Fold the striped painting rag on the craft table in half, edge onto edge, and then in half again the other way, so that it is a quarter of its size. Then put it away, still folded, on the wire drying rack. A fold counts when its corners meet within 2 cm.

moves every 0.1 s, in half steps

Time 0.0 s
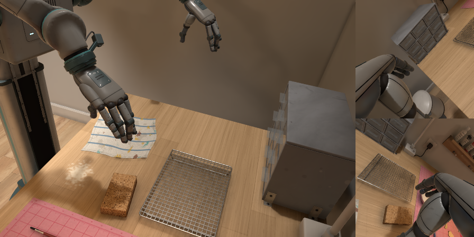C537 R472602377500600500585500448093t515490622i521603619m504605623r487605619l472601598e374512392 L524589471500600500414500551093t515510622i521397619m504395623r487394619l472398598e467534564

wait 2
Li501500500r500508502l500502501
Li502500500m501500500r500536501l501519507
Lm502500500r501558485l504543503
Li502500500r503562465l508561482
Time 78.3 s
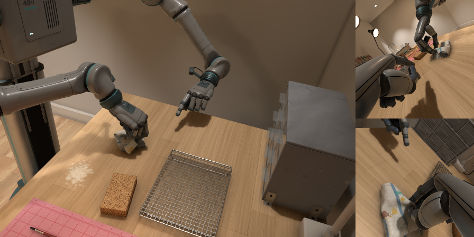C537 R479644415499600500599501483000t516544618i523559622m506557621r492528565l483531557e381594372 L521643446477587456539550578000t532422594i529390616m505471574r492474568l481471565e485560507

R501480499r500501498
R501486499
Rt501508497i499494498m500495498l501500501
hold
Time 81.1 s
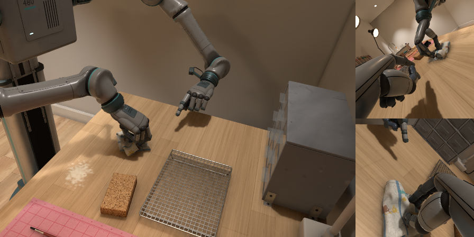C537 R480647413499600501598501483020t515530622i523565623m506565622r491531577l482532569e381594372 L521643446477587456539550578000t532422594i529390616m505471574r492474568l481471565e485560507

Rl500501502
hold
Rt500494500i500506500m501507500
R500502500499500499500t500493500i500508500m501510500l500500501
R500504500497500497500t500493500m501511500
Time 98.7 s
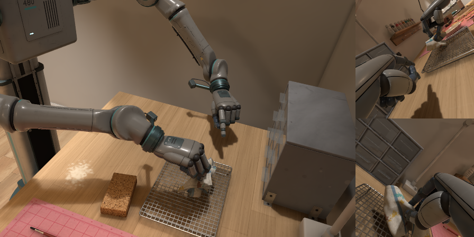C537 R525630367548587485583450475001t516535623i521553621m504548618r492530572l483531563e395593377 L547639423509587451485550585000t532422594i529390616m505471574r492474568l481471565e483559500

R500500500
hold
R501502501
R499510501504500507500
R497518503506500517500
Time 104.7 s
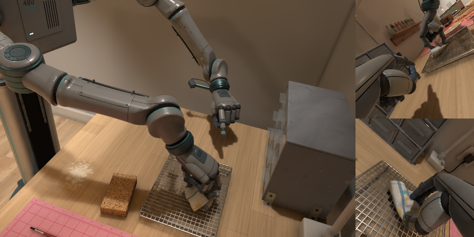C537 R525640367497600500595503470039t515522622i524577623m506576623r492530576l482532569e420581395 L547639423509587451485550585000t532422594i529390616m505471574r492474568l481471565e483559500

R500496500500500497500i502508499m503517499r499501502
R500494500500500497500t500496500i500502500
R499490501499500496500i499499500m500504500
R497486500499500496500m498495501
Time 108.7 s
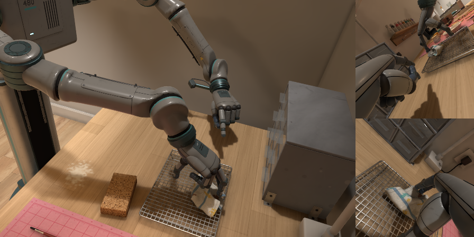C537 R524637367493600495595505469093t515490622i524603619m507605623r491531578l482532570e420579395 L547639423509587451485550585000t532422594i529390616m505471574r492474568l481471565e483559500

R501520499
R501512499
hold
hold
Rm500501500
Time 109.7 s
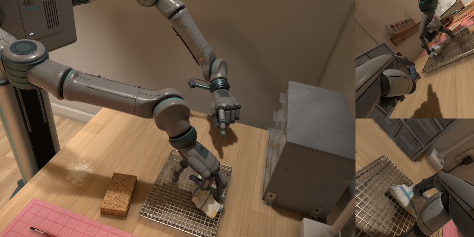C537 R524640367490599488595506469093t515490622i524604619m506606623r491531578l482532570e422580397 L547639423509587451485550585000t532422594i529390616m505471574r492474568l481471565e483559500

R500504503483500509500
R500502503489500506500
R499502501
R496502501500500503500
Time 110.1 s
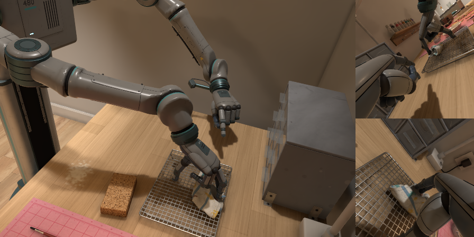C537 R524640367487597481595507469093t515490622i524604619m506606623r491531578l482532570e423579399 L547639423509587451485550585000t532422594i529390616m505471574r492474568l481471565e483559500

R489502509m500499500
R483502514
R479502516
R477502520501500504500m500499501
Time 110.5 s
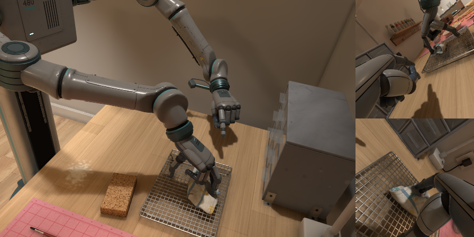C537 R520640371486597481595508469093t515490622i524604619m506606623r491531578l482532570e419579393 L547639423509587451485550585000t532422594i529390616m505471574r492474568l481471565e483559500

R475502523
R473502524
R470502524m500498500
R469502526501500504500
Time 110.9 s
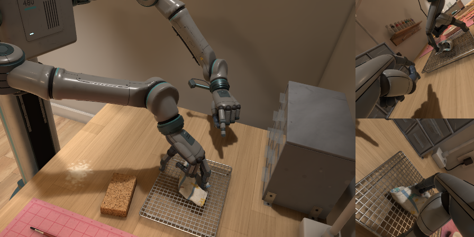C537 R515640376485597481595509469093t515490622i524604619m506606623r491531578l482532570e413578386 L547639423509587451485550585000t532422594i529390616m505471574r492474568l481471565e483559500

R466502528
R462504530m500498500
R461502528
R461502528i501499500
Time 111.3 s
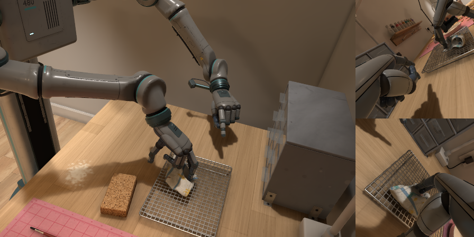C537 R507640382484597481594509469093t515490622i524604619m506605623r491531578l482532570e407576381 L547639423509587451485550585000t532422594i529390616m505471574r492474568l481471565e483559500

R461502526503500503500
R463502523m501499501
R465502519
R468502516
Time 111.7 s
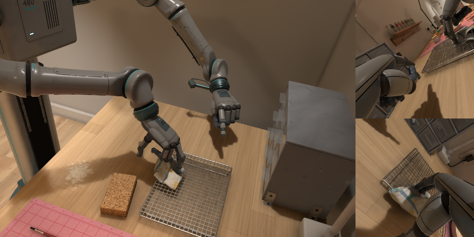C537 R499640387484597482594510469093t515490622i524603619m506605623r491531578l482532570e402574377 L547639423509587451485550585000t532422594i529390616m505471574r492474568l481471565e483559500

R470502513
R479502510
hold
hold
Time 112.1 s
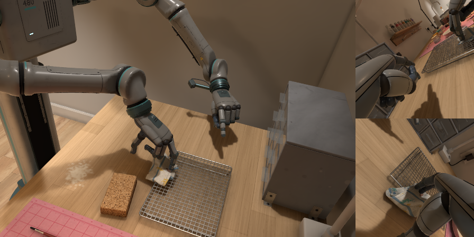C537 R495640389484597482594510469093t515490622i524603619m506605623r491531578l482532570e399573375 L547639423509587451485550585000t532422594i529390616m505471574r492474568l481471565e483559500

Ri499500500
Ri499499500
Ri499498500
R504504496i500497501
R513504493500498503500i500496501
R518504490i500495502
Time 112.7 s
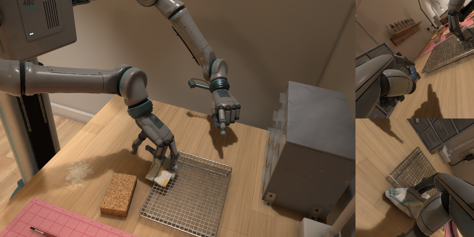C537 R496640388483597482595511469093t515490622i523601619m506603623r491531578l482532570e400573375 L547639423509587451485550585000t532422594i529390616m505471574r492474568l481471565e483559500

R520504489i500495502
R521504487i500495501m500502499
R521504487i500496501
R516506490i500498500
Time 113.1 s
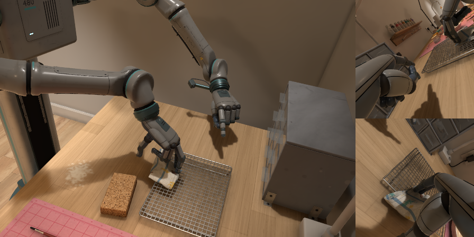C537 R500640386483597482595511469093t515490622i523594621m506604623r491531578l482532570e403573377 L547639423509587451485550585000t532422594i529390616m505471574r492474568l481471565e483559500

R510504496m500501500
hold
R501504499i500502499
hold
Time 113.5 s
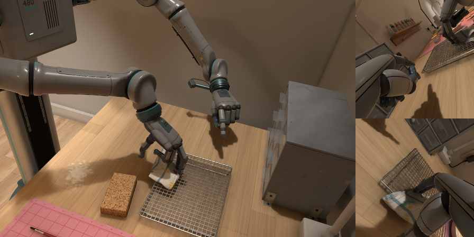C537 R501640386483597482595511469093t515490622i523593621m507605623r491531578l482532570e404573378 L547639423509587451485550585000t532422594i529390616m505471574r492474568l481471565e483559500

hold
Ri500501500
hold
Ri501500501
Ri501499501
hold
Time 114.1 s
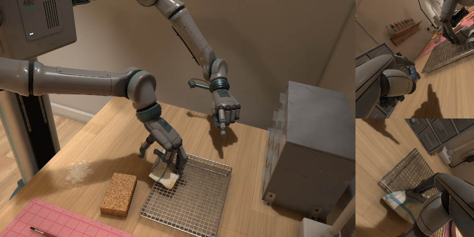C537 R501640386483597482595511469093t515490622i523593622m507605623r491531578l482532570e404573378 L547639423509587451485550585000t532422594i529390616m505471574r492474568l481471565e483559500

hold
Ri501501499
Ri501502499
hold
Ri501502500
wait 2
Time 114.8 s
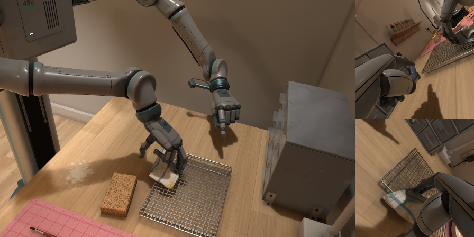C537 R501640386483597482595511469093t515490622i523595621m507605623r491531578l482532570e403573377 L547639423509587451485550585000t532422594i529390616m505471574r492474568l481471565e483559500

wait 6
Ri500502499
hold
hold
Ri500501500
hold
Ri500499500
Ri500499500
Ri500499500
Ri500498501
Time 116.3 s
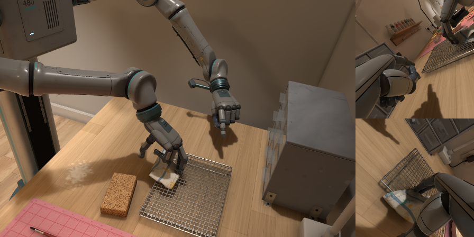C537 R501640386483597482595511469093t515490622i523595621m507605623r491531578l482532570e404573378 L547639423509587451485550585000t532422594i529390616m505471574r492474568l481471565e483559500

hold
Ri500497501
hold
hold
Ri500499500
hold
hold
hold
Ri501500500
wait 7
Ri500499500
hold
hold
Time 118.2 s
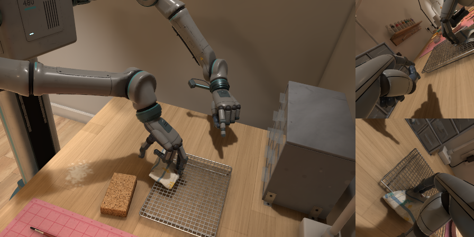C537 R501640386483597482595511469093t515490622i523594621m507605623r491531578l482532570e404573378 L547639423509587451485550585000t532422594i529390616m505471574r492474568l481471565e483559500

hold
hold
hold
Ri500498501
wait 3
Ri501499500
Ri501500500
Ri501501499
hold
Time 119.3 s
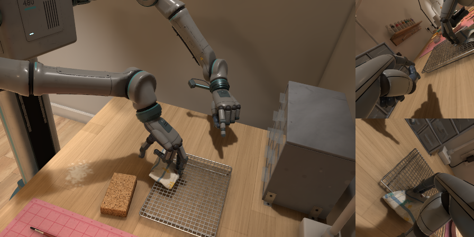C537 R501640386483597482595511469093t515490622i523594621m507605623r491531578l482532570e404573377 L547639423509587451485550585000t532422594i529390616m505471574r492474568l481471565e483559500

Ri501501499
hold
Ri500500501
Ri500498501
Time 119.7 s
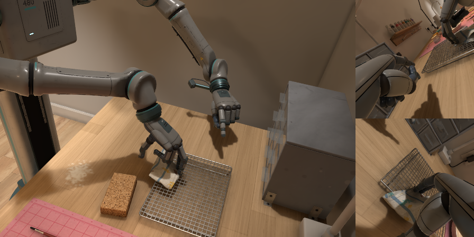C537 R501640386483597482595511469093t515490622i523594621m507605623r491531578l482532570e404573377 L547639423509587451485550585000t532422594i529390616m505471574r492474568l481471565e483559500

R504502499i500499501
R513504493
R518504490
R521506490i500502499
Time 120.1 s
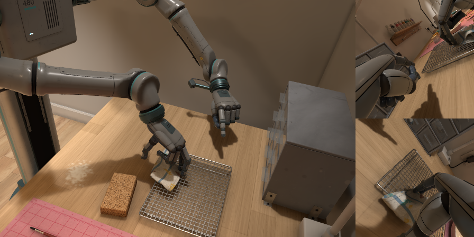C537 R503640385483597482595511469093t515490622i523593622m507605623r491531578l482532570e405573379 L547639423509587451485550585000t532422594i529390616m505471574r492474568l481471565e483559500

R521506490
R521506490i501504499
R518504493
R510504496
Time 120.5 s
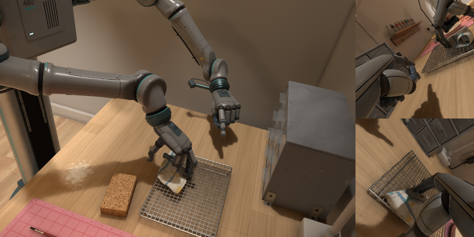C537 R507640383483597482595511469093t515490622i523595621m507605623r491531578l482532570e408573381 L547639423509587451485550585000t532422594i529390616m505471574r492474568l481471565e483559500

hold
hold
hold
hold
hold
Ri501500500
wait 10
Ri500499500
hold
hold
hold
hold
Ri501498500
hold
Ri500498501
Ri500497501
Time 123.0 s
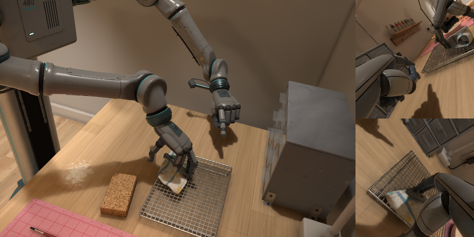C537 R507641383483597482595511469093t515490622i523594621m507605623r491531578l482532570e408573381 L547639423509587451485550585000t532422594i529390616m505471574r492474568l481471565e483559500

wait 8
Ri501499500
hold
hold
hold
hold
hold
hold
hold
Ri500498501
hold
hold
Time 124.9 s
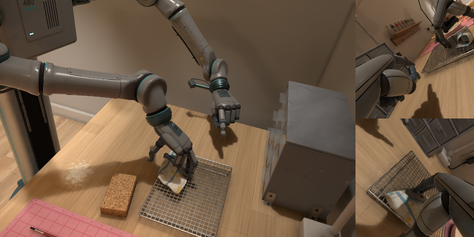C537 R507640383483597482595511469093t515490622i523593622m507605623r491531578l482532570e408573381 L547639423509587451485550585000t532422594i529390616m505471574r492474568l481471565e483559500

hold
Ri500499500
Ri500500499
Ri500501499
Ri501502499
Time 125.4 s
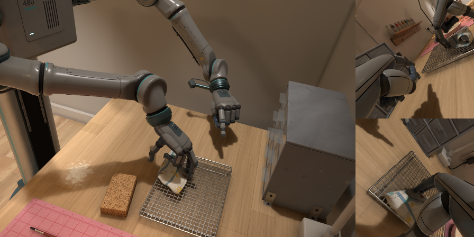C537 R507640383483597482595511469093t515490622i523594621m507605623r491531578l482532570e408573381 L547639423509587451485550585000t532422594i529390616m505471574r492474568l481471565e483559500

R500504497i501501500
R508504491i501500501
R517504486i500499501
R521506484
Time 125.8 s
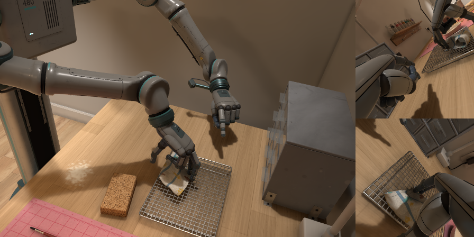C537 R510640381483597482595511469093t515490622i523593622m507605623r491531578l482532570e410574382 L547639423509587451485550585000t532422594i529390616m505471574r492474568l481471565e483559500

R524506482
R524506479i501502499
R524506479i501503499
R524506479i501504499
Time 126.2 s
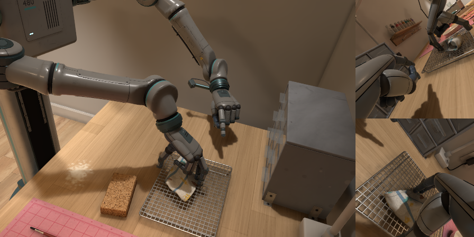C537 R514640377483597482595511469093t515490622i523593621m507605623r491531578l482532570e413574386 L547639423509587451485550585000t532422594i529390616m505471574r492474568l481471565e483559500

R525506480i501504499
R524504482
R520504483
R511504489i500501500
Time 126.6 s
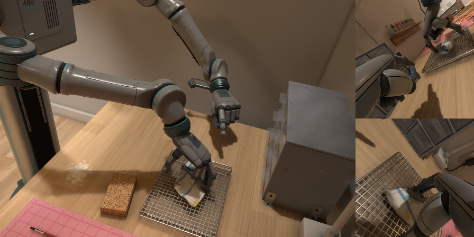C537 R519640373483597482595511469093t515490622i523596621m507605623r491531578l482532570e418575391 L547639423509587451485550585000t532422594i529390616m505471574r492474568l481471565e483559500

R504504496i500500501
Ri500499500
Ri500499500
hold
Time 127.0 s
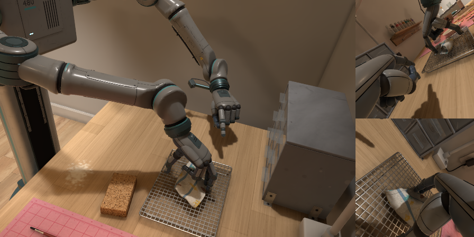C537 R519640373483597482595511469093t515490622i523595621m507605623r491531578l482532570e418576392 L547639423509587451485550585000t532422594i529390616m505471574r492474568l481471565e483559500

hold
Ri501499500
hold
hold
Ri500498501
Ri500497501
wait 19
Ri500499500
hold
hold
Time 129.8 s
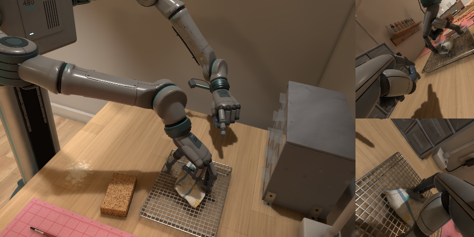C537 R519640373483597482595511469093t515490622i523594621m507605623r491531578l482532570e418576392 L547639423509587451485550585000t532422594i529390616m505471574r492474568l481471565e483559500

hold
hold
Ri501498501
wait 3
Ri500499500
hold
Ri500500499
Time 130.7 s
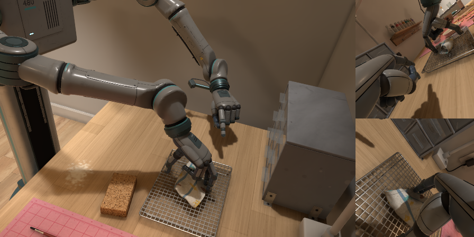C537 R519640373483597482595510469093t515490622i523594621m507605623r491531578l482532570e418576392 L547639423509587451485550585000t532422594i529390616m505471574r492474568l481471565e483559500

Ri501501500
Ri501501500
hold
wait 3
Ri500501499
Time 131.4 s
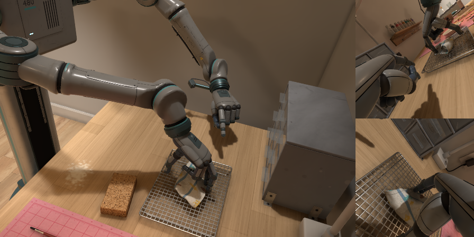C537 R519640373483597482595510469093t515490622i523595621m507605623r491531578l482532570e418576392 L547639423509587451485550585000t532422594i529390616m505471574r492474568l481471565e483559500

Ri500502499
hold
hold
Ri501500500 L489498483507504501500
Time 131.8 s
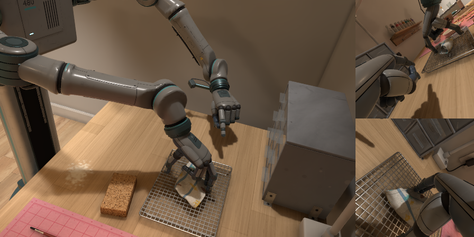C537 R519640373483597482595511469093t515490622i523596621m507605623r491531578l482532570e418576392 L547639423509587451485550585000t532422594i529390616m505471574r492474568l481471565e483559500

L476494465513508501500
Ri501499501 L469490452516508501500
Ri500498501 L466492449517508503500
L464494448517510503500
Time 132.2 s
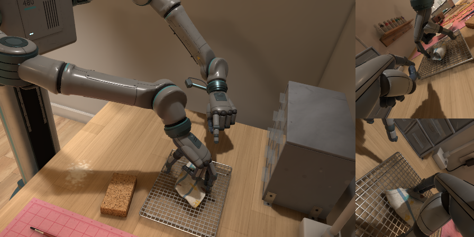C537 R519640373483597482595511469093t515490622i523595621m507605623r491531578l482532570e418576392 L540637414505591460490540591000t532422594i529390616m505471574r492474568l481471565e478556492

Ri500498500 L463494446518510501500
L462498445518510501500
L463502444516510501500
L467512453513506501500
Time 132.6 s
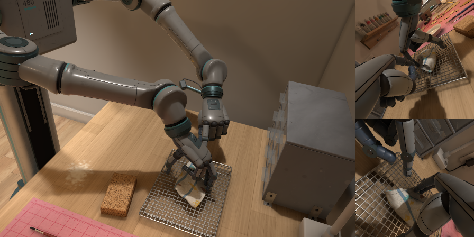C537 R519640373483597482595511469093t515490622i523595621m507605623r491531578l482532570e418576392 L532637403501596472496528596000t532422594i529390616m505471574r492474568l481471565e472557482

L474522466508504500500
Ri501498501 L484526482
L490530493
Ri501497501 L493526501500500500500
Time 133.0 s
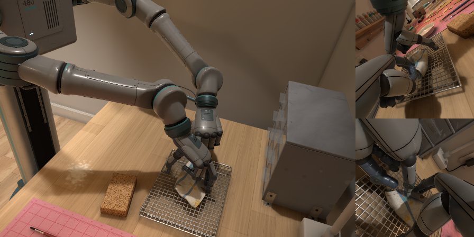C537 R519640373483597482595511469093t515490622i523595621m507605623r491531578l482532570e418576392 L528641398501597475498525597000t532422594i529390616m505471574r492474568l481471565e470562478

L492524506
Ri500498500 L492518509
Ri500499500 L490514510
L490510510e507488507
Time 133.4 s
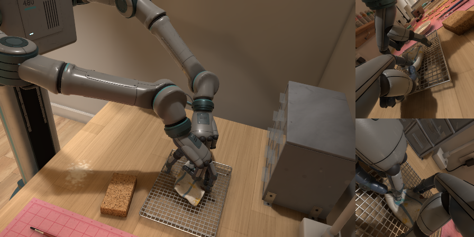C537 R519640373483597482595510469093t515490622i523594621m507605623r491531578l482532570e418576392 L526646400501597475498525597000t532422594i529389616m505471574r492474568l481471565e470561479

Ri501500500 L490508510
L494504506
Li499501500
hold
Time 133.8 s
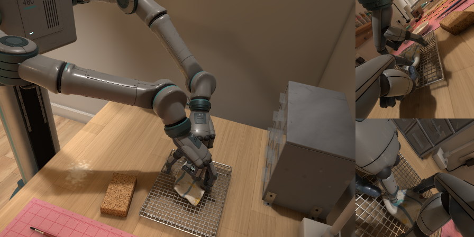C537 R519640373483597482595510469093t515490622i523594621m507605623r491531578l482532570e418575392 L524647401501597475498525597000t532422594i529389615m505471574r492474568l481471565e471559480

Li500502500
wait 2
L501504501
Li500502501
hold
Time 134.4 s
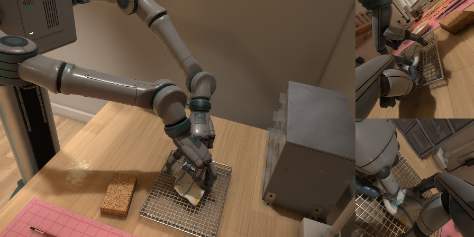C537 R519640373483597482595510469093t515490622i523594621m507605623r491531578l482532570e418575392 L524647401500597475498525597000t532422594i529389615m505471574r492474568l481471565e471559480

L501502499
Ri500501500
Ri500501500
Ri499500500 Li500503502
Ri500500499
hold
Ri501500500
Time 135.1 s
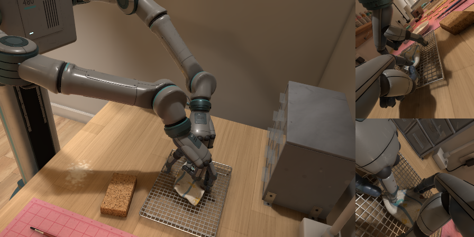C537 R519640373483597482595511469093t515490622i523595621m507605623r491531578l482532570e418575392 L524647401500597475498525597000t532422594i529389616m505471574r492474568l481471565e471559480

Ri501499501 Li499503501
hold
Ri500498501
hold
hold
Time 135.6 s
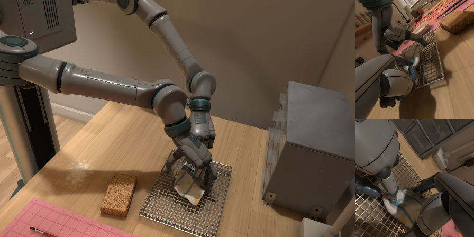C537 R519640373483597482595510469093t515490622i523594621m507605623r491531578l482532570e418575392 L524647401500597475498525597000t532422594i529390616m505471574r492474568l481471565e471559480

Ri501499500
Ri501500500
Ri501501499
hold
Ri501501499
hold
Ri500500501
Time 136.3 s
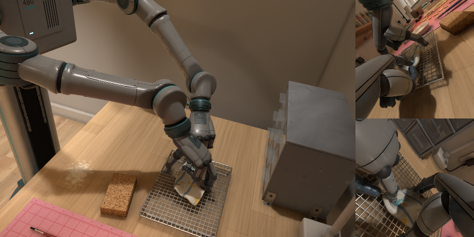C537 R519640373483597482595511469093t515490622i523595620m507605623r491531578l482532570e418575392 L524647401500597475498525597000t532422594i529390616m505471574r492474568l481471565e471559480

Ri500498501
R501504499
hold
Ri500499500
hold
hold
hold
Li500503501
hold
hold
Ri501499500
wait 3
Ri500498501
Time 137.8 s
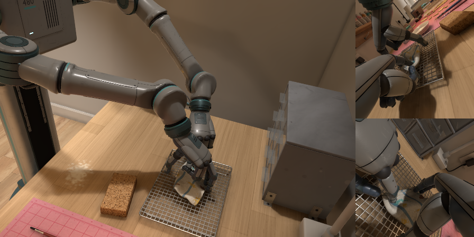C537 R519640373483597482595511469093t515490622i523594621m507605623r491531578l482532570e418575392 L524647401500597475498525597000t532422594i529390615m505471574r492474568l481471565e471559480

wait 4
Ri500499500
Ri501500500
hold
Ri501501500
hold
Ri500501499
Ri500502499
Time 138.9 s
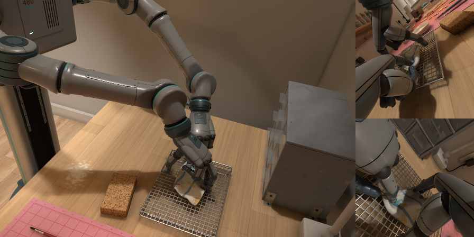C537 R519640373483597482595510469093t515490622i523594621m507605623r491531578l482532570e418575392 L524647401500597475498525597000t532422594i529390615m505471574r492474568l481471565e471559480

hold
hold
hold
Ri500501500 L500504500503508500500
Ri501500500 L499502501503516500500i499503502
